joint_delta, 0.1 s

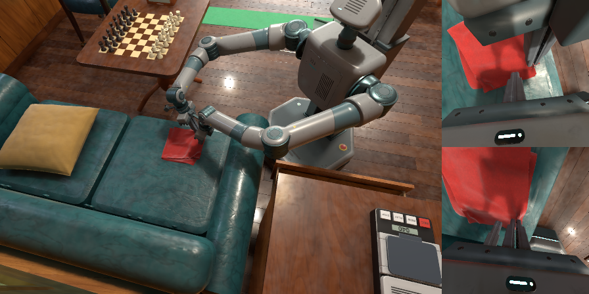R joints 73 42 -77 80 -83 86 80, 649 -250 479, -16 30 -94, -71 -70 -10, 5. L joints 86 -7 -104 66 84 -64 21, 664 -190 466, 17 -17 -97, -81 -58 -5, 0. Torso joints 319. Camera 885 471 1604, -22 -44 -87, -85 52 -5

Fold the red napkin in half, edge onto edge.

R503512483560439473554512 L499499499498500500499501
